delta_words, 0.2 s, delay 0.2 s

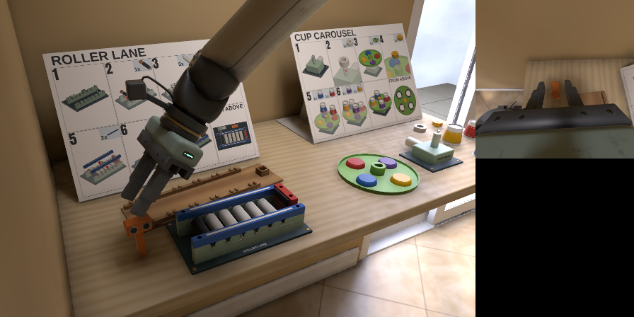R -152 316 462, -54 78 -32, -52 0 85, 38. Base. Camera 425, 0 47 88, 100 -1 0

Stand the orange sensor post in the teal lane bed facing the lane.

R down 35 away 1 ccw 2 B500500500
